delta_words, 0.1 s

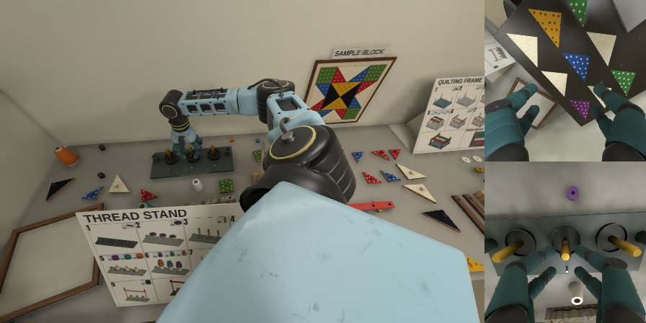R -205 565 482, 0 100 0, 100 0 8, 27, tips 18 -21 131, 19 22 131, -19 22 131, -19 -22 131. L -481 319 -189, 0 100 0, -55 0 -83, 80, tips 18 48 131, 19 -48 131, -19 -49 131, -19 48 131. Base. Head -64 52. Camera 632, 0 79 61, 100 0 0

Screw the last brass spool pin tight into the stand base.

R right 6 away 2 ccw 18 open 1t500500500i500500500m500500500r500500500 L right 0 open 1t500500500i500500500m500500500r500500500 B500500500
